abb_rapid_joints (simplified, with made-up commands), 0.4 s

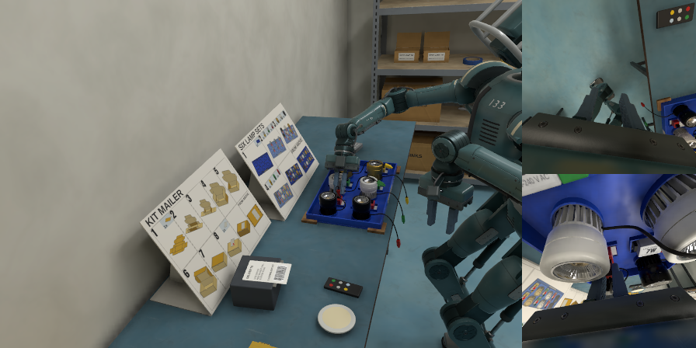R joints 72 33 -83 85 -87 52 -31, 542 -41 854, 15 59 -80, -97 25 0, 12. L joints 69 85 -56 132 -82 102 92, 310 335 979, 0 0 -100, 70 -71 0, 39. Torso joints 355. Base. Camera 576 1215 1605, 16 -87 -47, -99 -13 -10
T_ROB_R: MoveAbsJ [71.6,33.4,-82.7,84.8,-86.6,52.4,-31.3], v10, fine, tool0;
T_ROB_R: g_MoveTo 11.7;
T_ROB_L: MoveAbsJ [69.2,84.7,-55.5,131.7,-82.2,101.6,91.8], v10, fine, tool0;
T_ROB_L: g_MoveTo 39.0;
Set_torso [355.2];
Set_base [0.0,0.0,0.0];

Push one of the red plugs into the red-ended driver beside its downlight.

T_ROB_R: MoveAbsJ [71.1,33.3,-82.8,84.6,-86.7,51.9,-31.6], v10, fine, tool0;
T_ROB_R: g_MoveTo 0.0;
T_ROB_L: MoveAbsJ [69.2,84.8,-55.5,131.6,-82.3,101.5,91.8], v10, fine, tool0;
